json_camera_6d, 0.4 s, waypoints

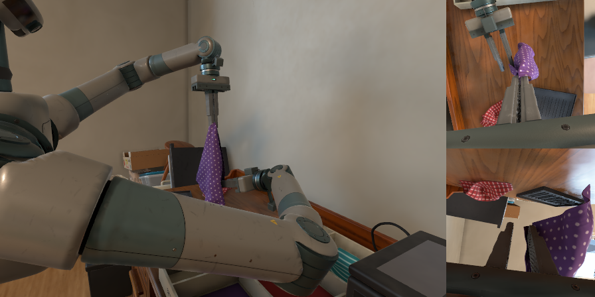R 12 128 946, -61 15 78, -77 11 -63, 26. L -35 -82 895, 5 100 6, -85 8 -52, 3. Base. Camera 423, 2 -98 -18
{"right": {"position": [0.012, 0.128, 0.946], "rotation": [0.174, 0.984, -0.047, -0.769, 0.106, -0.630], "gripper": 0.026}, "left": {"position": [-0.035, -0.082, 0.895], "rotation": [0.518, 0.026, -0.855, -0.853, 0.080, -0.515], "gripper": 0.003}, "base": [0.000, 0.000, 0.000]}

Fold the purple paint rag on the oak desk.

{"right": {"position": [0.012, 0.127, 0.946], "rotation": [0.174, 0.984, -0.046, -0.769, 0.106, -0.630], "gripper": 0.000}, "left": {"position": [-0.035, -0.082, 0.895], "rotation": [0.519, 0.027, -0.854, -0.853, 0.079, -0.516], "gripper": 0.000}, "base": [0.000, 0.000, 0.000]}
